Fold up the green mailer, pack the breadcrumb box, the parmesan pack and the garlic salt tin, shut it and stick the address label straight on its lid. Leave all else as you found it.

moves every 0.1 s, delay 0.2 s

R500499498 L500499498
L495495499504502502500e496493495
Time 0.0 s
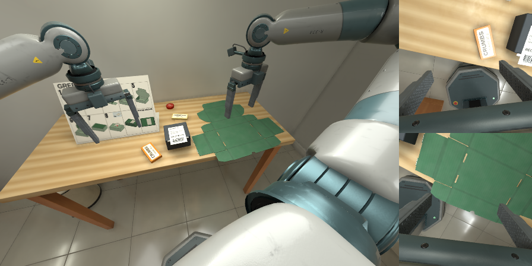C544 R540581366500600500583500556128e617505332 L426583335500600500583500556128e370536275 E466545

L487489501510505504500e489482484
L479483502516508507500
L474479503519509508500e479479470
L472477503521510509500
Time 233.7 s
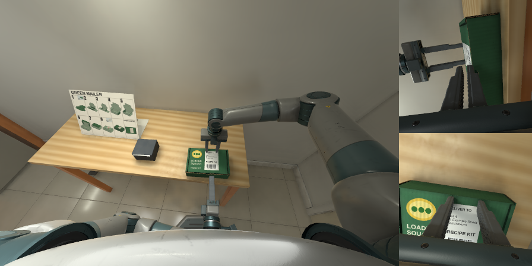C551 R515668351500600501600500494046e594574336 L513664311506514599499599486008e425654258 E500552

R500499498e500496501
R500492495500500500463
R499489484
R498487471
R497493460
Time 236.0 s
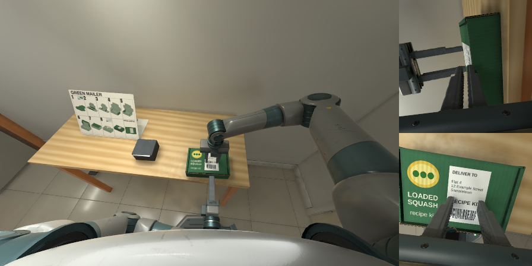C551 R514666331500600501600500494046e595575334 L513664310506514599499599486008e425654257 E500552

R499511486
R499511493
R499510496
R500507498
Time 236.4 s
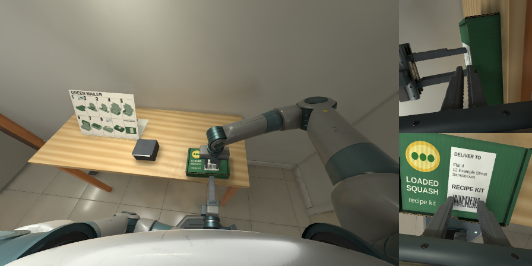C551 R514668326500600501600500494046e595578334 L513664310506514599499599486008e425654257 E500552

hold
hold
hold
R500505501e499499501
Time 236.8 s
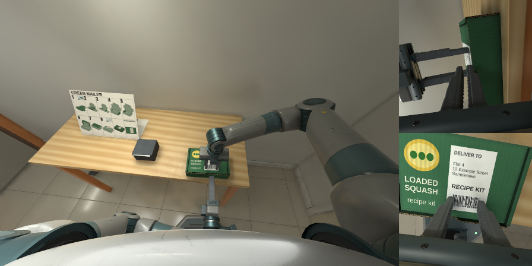C551 R514669326500600501600500494046e595579334 L513664311506514599499599486008e425654258 E500552

R500504505
R501503508
R501503511
R501503509
hold
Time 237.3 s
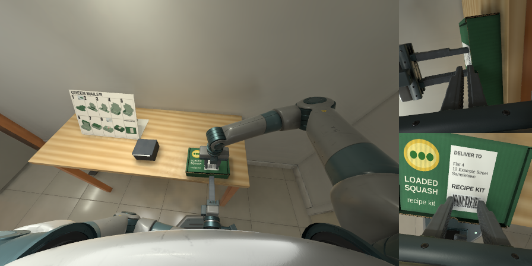C551 R514669327500600501600500494046e594578335 L513664311506514599499599486008e425654258 E500552

hold
hold
hold
R500503499
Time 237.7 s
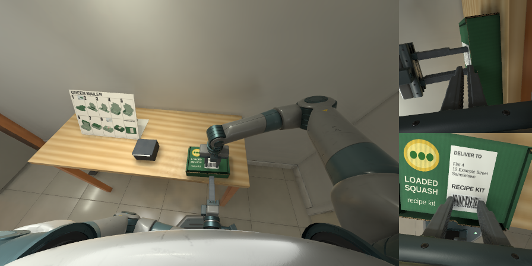C551 R514669329500600500600500495046e595577335 L513664311506514599499599486008e425654258 E500552

R500503497
R500503494
R500503491
R499503489
R499503488
hold
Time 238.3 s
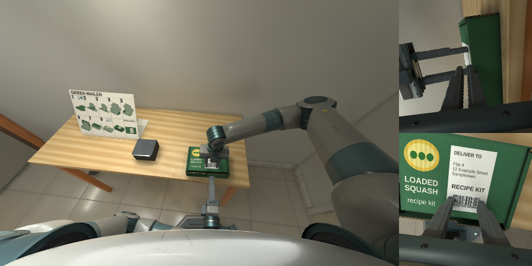C551 R514669327500600501600500494046e595578334 L513664310506514599499599486008e425654257 E500552

hold
R500503495
hold
hold
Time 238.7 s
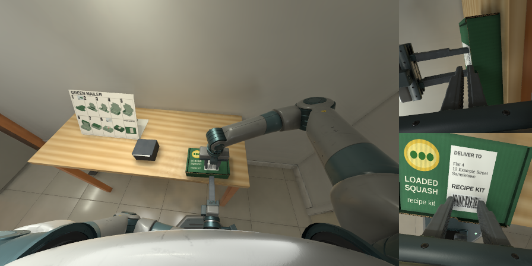C551 R514669326500600502600500494046e594578334 L513664310506514599499599486008e425654257 E500552

R500500496
R500496497
R500493498
R500489502
R501488511
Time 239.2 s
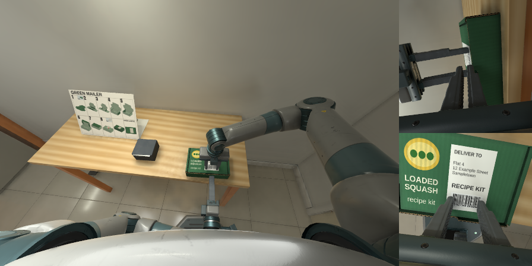C551 R514669325500600501600500495046e594578334 L513664310506514599499599486008e425654257 E500552

R501490521
R502496529
R501502531e500493502
R501508524
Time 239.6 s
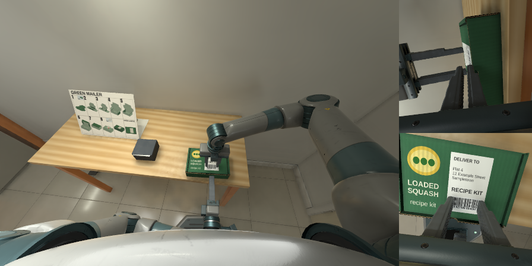C551 R514666329500600501600500494046e595576334 L513664310506514599499599486008e425654257 E500552

R500511514
R500512505
R499511500
R499508499
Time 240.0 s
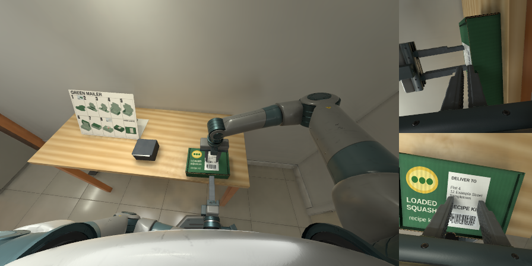C551 R514668336500600500600500495046e595574335 L513664310506514599499599486008e425654257 E500552

hold
hold
hold
hold
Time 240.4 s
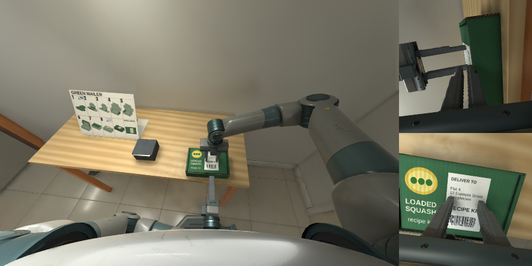C551 R514669337500600501600500495046e595575335 L513664311506514599499599486008e425654258 E500552

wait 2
R500503499 L494495495499500500540e493502489
R500497499 L489491491498500500540e487502479
R499492499 L484487486497500500540
R500485499499500500540 L482485484497500500540
R502468501500500500540 L479484486497500500500
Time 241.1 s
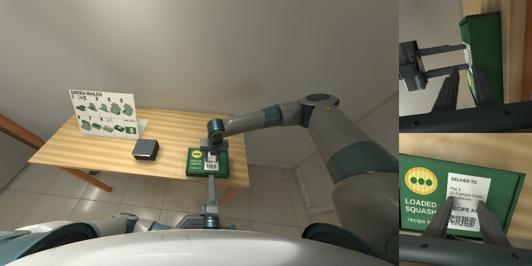C551 R514668337500600501600500495046e595575335 L512663310506515599499599485040e424654255 E500552

R505453503500500500536 L478484488
R511444504e515462501 L476485491498500500500
R516442504 L476485492497500500500
R520443503 L475485493497500501500e477496488
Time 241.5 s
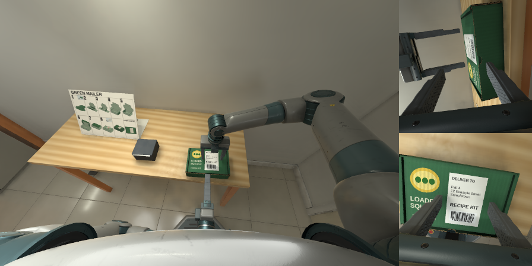C551 R515661337500600500600500494090e596571335 L506658305506519598499598481080e418654250 E500552

R522444502 L475485493497500501500e477497480
R525446501 L475486492497500501500
R527450499 L476486492
R521464498 L482490494
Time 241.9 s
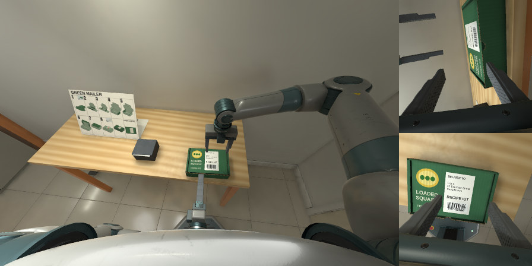C551 R520644338499600501600501494090e603558334 L498654303506522597499598478080e411653247 E500552

hold
hold
hold
hold
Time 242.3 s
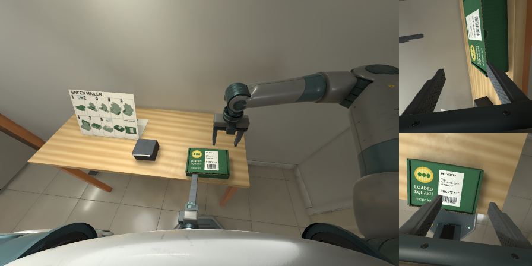C551 R527631339499600501600501494090e611550331 L492650302506524597498597476080e406652243 E500552

L499499499
hold
hold
hold
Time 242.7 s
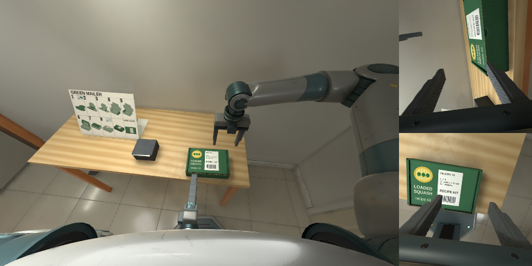C551 R528630338500600500600500494090e611550330 L492650302506524597498597476080e405651243 E500552

hold
hold
hold
hold
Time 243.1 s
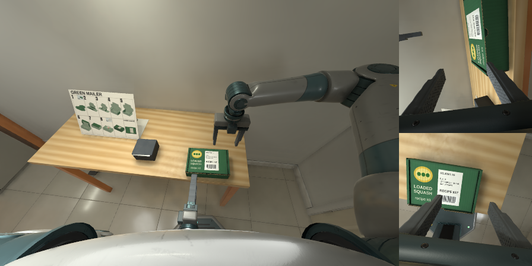C551 R528630338500600500600500494090e611550330 L492650302506524597498597476080e405651243 E500552

hold
hold
hold
hold
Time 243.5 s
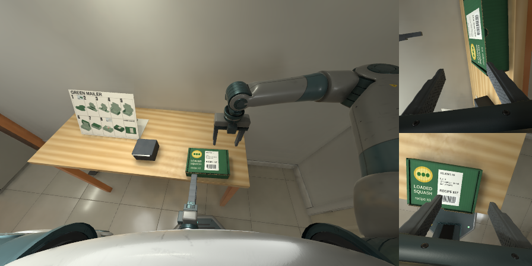C551 R528630338500600500600500494090e611550330 L492650302506524597498597476080e405651243 E500552

done
